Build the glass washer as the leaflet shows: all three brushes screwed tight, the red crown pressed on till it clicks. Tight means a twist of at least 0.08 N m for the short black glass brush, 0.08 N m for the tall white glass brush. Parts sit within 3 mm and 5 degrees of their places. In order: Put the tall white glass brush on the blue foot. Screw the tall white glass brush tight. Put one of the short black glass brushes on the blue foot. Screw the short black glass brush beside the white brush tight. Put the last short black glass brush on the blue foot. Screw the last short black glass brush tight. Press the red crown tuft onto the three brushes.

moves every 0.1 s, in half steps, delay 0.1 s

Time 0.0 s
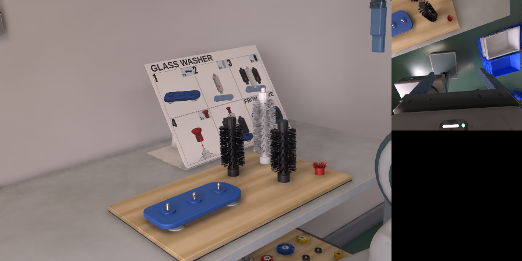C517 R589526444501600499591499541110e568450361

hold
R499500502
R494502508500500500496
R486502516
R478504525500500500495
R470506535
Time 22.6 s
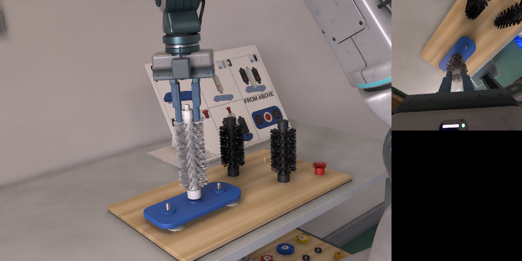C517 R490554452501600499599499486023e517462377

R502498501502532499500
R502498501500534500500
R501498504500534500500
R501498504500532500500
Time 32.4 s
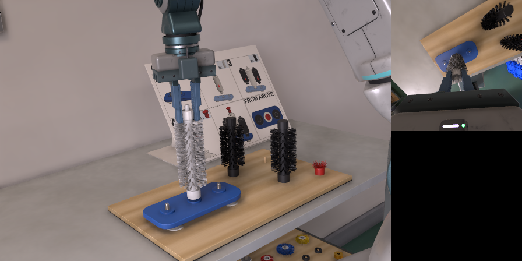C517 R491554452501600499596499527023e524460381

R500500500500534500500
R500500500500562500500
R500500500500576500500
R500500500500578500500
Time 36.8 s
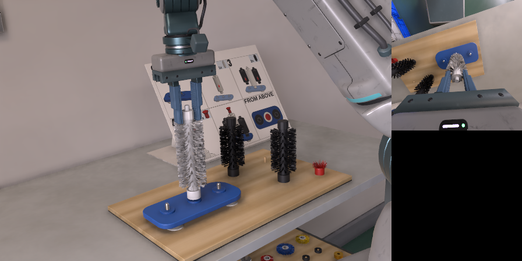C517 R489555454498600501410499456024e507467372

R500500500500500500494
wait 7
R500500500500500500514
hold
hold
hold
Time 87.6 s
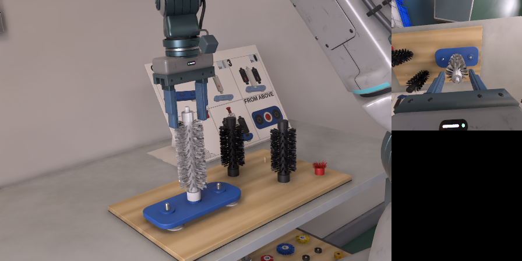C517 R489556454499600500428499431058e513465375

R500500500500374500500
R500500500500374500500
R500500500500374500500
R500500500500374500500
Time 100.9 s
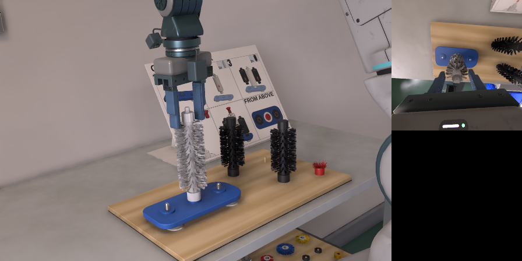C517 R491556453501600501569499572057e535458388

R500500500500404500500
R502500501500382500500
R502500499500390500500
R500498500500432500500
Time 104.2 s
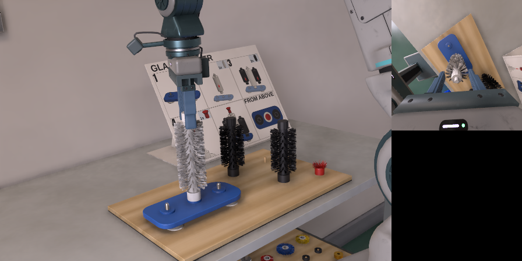C517 R491556454500600501475499597057e538458391

R502500499500384500500
R500500500500394500500
R500500500500434500500
R500498500
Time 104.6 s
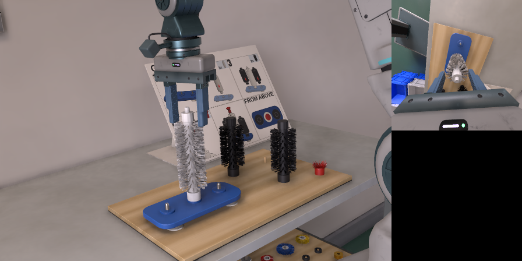C517 R490556455499600501410499544057e541459393

R500498500
hold
R500500500500500500500
hold
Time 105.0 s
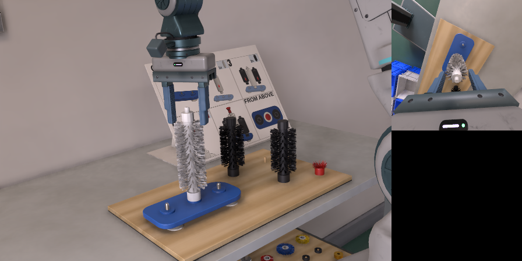C517 R490556455499600501408499540057e541459393

R500500500
hold
R500500500500500500494
hold
R500500500500500500494
hold
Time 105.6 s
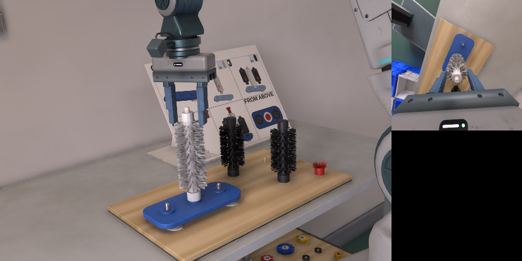C517 R490556455499600501408499540050e541459393

R500500500500500500494
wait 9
R500500500500502500500
R500500500500510500500
R500500500500518500500
R500500500500522500500
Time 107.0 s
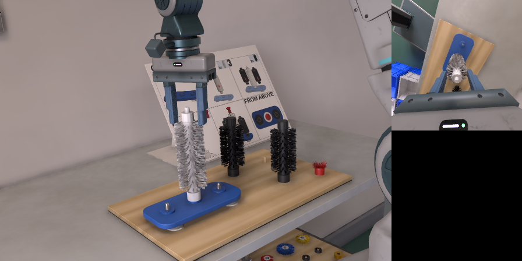C517 R490556455500600501411499546050e541459393

R500500500500500500500
hold
hold
hold
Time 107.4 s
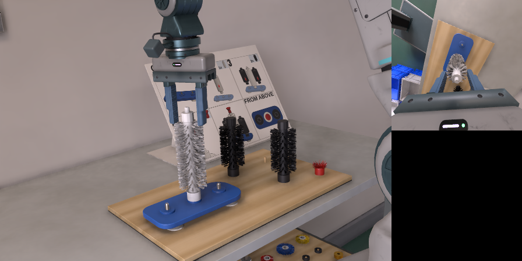C517 R490556455500600501411499546050e541459393

hold
R500500500500500500515
R500500500500500500506
hold
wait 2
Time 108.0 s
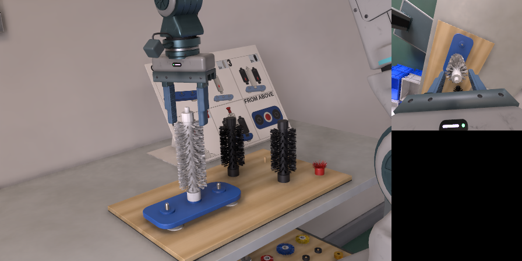C517 R490556455500600501411499546056e541459393

hold
R500496500
R500490500
R500482500
R502474499
R502464499
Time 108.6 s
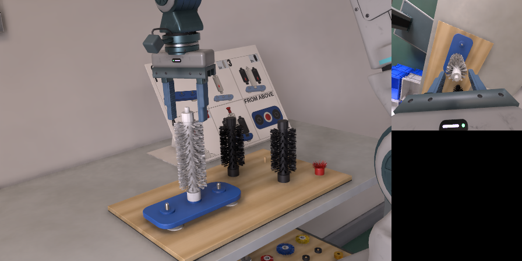C517 R490553455500600501411499546056e541458393

R502454501
R510448506500502500500
R522448512500504500500
R539464522500506500500
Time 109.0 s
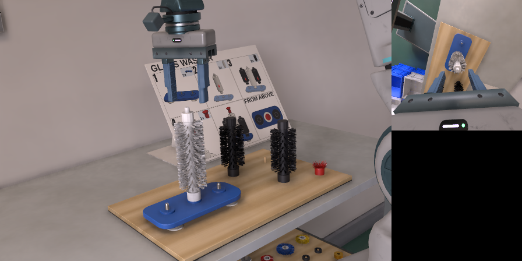C517 R492542456500600501412499547056e544456389

R552482531500508500496
R559498533500510500500
R559508533500512500492
R562512535500512500500
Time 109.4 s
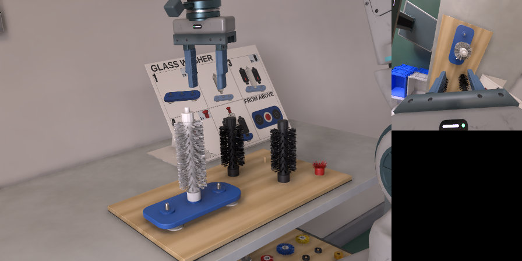C517 R504541462499600501415499553045e547456389

R562512536500510500497
R564510534500510500500
R563508532500510500500
R564508534500510500500
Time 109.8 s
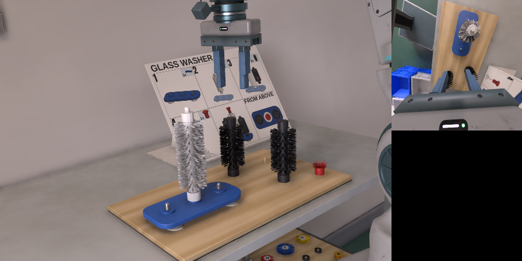C517 R515543469499600501419499559042e549456391

R564508534499510498500
R564510534499512498500
R561512533500512500500
R561514533502510499500
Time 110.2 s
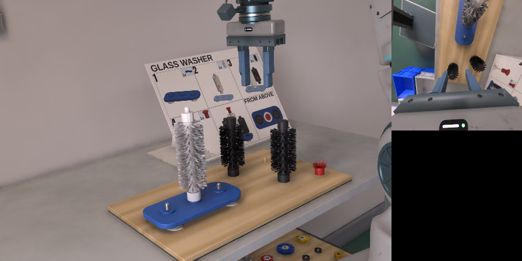C517 R530545477500600500425500566042e553458396

R559518531502510499500
R549532526500510500500
R537544521500510500500
R522550512500508500500
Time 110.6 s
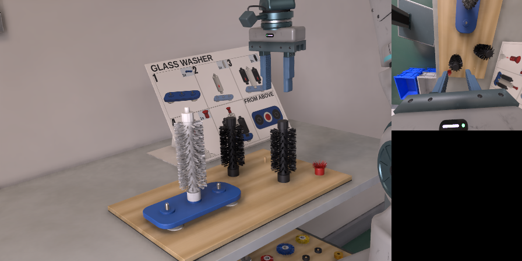C517 R540551482500600501429499571042e555460401

R509546504500508500500
R504540499
R502532499
R500520500
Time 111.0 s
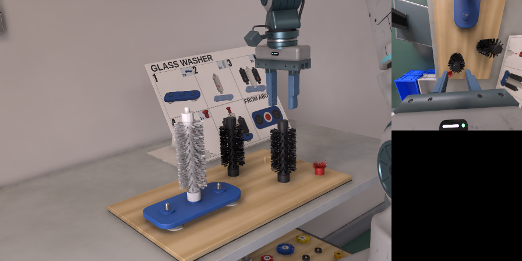C517 R542560483500600501432499573042e555462404

R500510500
R500504500
R500502500
hold
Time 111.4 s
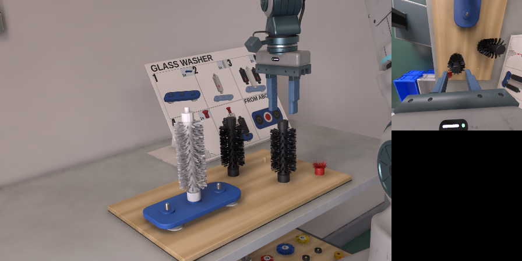C517 R542561483500600501432499573042e555462405

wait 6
R500506500
R500514500
R501524498
R501528498502500499500
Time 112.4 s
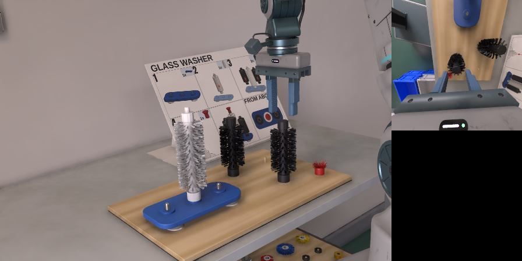C517 R542563483500600501432499573042e555463406

R501532498
R499532498
R499526498
R499518498499500498500
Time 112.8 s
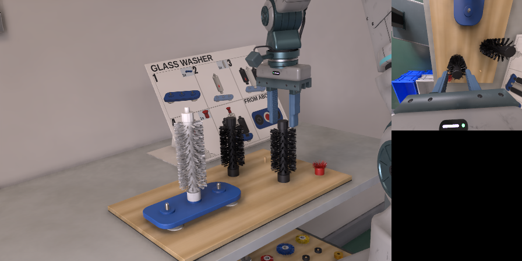C517 R542569482500600502432499573042e554464408

hold
hold
R502500499
hold
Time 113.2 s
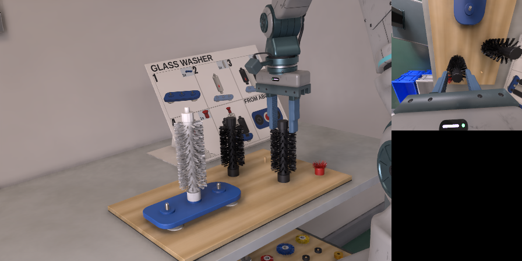C517 R542571482501600501432500573042e554465409

R500500500
hold
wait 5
R498500501500500500490
R496500501
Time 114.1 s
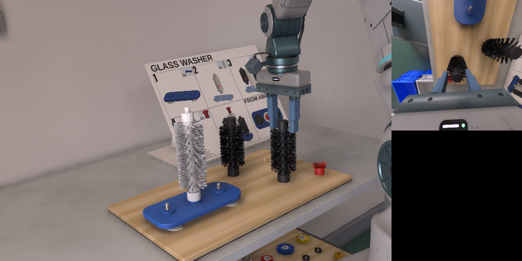C517 R542571482501600501432500573042e554465409

hold
hold
R500500500501500502468
hold
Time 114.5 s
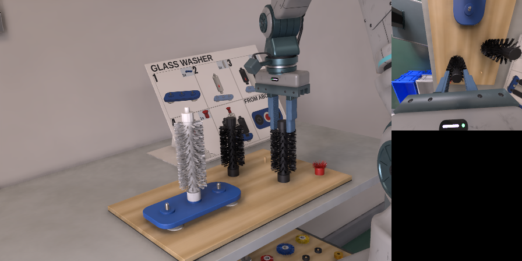C517 R542571482501600502432499573023e554465409

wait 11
R498498501
R498496501
R498494501
R501494502
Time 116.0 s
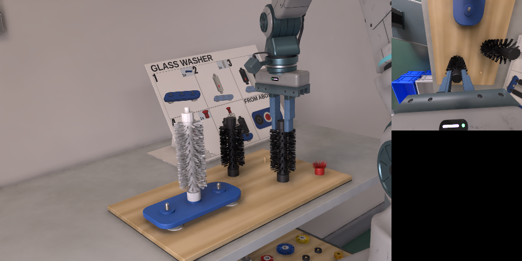C517 R541571482500600502432499573023e554465409

R501492502
R501492502
R500490500
R500490500
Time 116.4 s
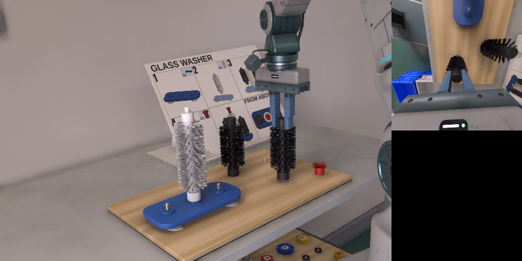C517 R541570483500600501432499573023e554464408

R500490500
R500488500
R500488500
R500492500
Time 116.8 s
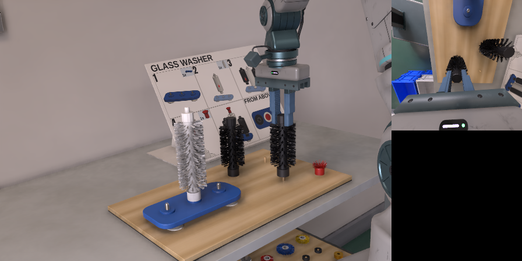C517 R541567483500600502432499573023e554463407

hold
hold
R500496500
R500490500
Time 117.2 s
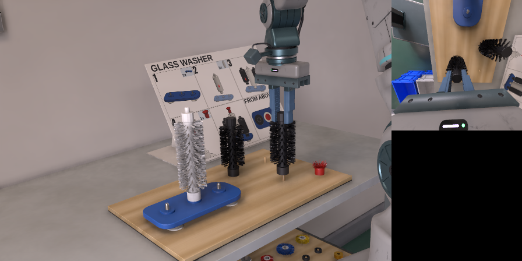C517 R541567483500600502432499573023e554463407

R500482500
R498476501
R491468496500496500500
R481464491500492500500
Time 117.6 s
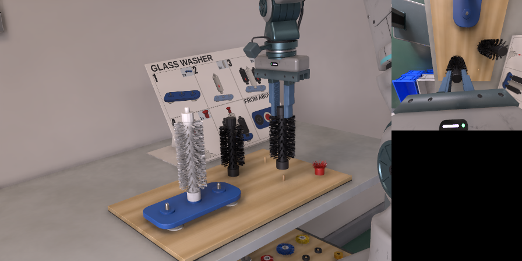C517 R541562483500600502431499573023e555462405

R471468485499488498500
R462476482500484500500
R452488478500482500500
R449494475500484500500
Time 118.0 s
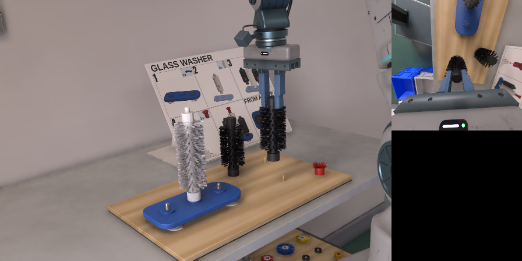C517 R533557479500600502424499565023e553460401

R449494475500484500500
R450494477500484500500
R452494476500484500500
R450494479500484500500
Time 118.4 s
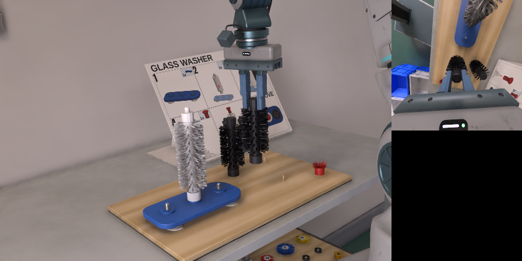C517 R524556474500600502418499557023e551459399

R448492477500482500500
R448494477500482500500
R450498477500484500500
R450500477498484501500
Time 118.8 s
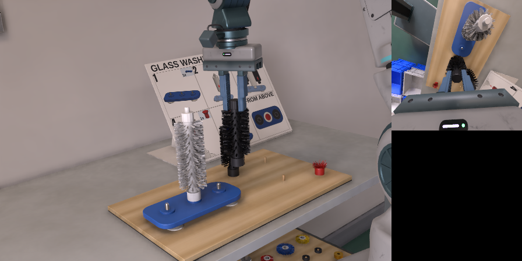C517 R513555470500600502411499546023e549459397

R455508480498486501500
R462514482501486502500
R476522488501490502500
R488522493500494500500e487504504
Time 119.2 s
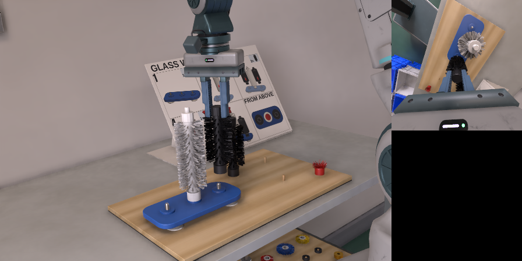C517 R503557465499600502407499536023e546460397

R498520499
R500512500
R502504499
hold
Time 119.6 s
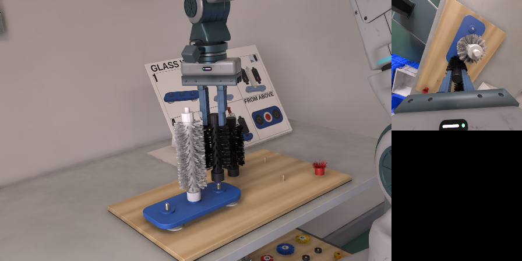C517 R503560465500600501407499535023e544460398

hold
hold
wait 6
R500502500
R500506500
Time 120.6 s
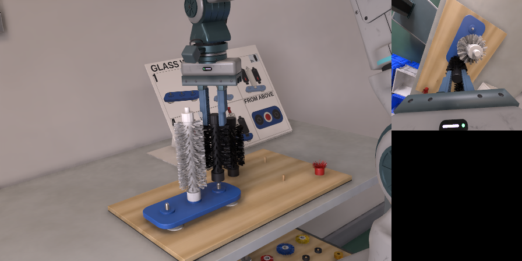C517 R503560465500600502407499536023e544460398

R502508499
R502508499
hold
R500504500
